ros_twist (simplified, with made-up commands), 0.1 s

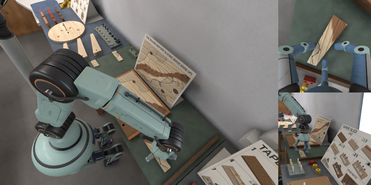R 332 -302 20, -5 -1 -100, 99 13 -5, 57, tips 0 -36 139, 31 19 139, -32 19 139. Base. Camera 208 -352 693, 23 49 -84, 90 -44 0

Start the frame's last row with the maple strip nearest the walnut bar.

twist: {linear: {x: 0.000, y: 0.007, z: -0.028}, angular: {x: 0.04, y: 0.02, z: -0.04}}
gripper: {position: 0.057}
thumb: {thumb_x: 0.000, thumb_y: 0.000, thumb_z: 0.000}
index: {index_x: 0.000, index_y: 0.000, index_z: 0.000}
middle: {middle_x: 0.000, middle_y: 0.000, middle_z: 0.000}
cmd_vel: {linear: {x: 0.000, y: 0.000}, angular: {z: 0.00}}
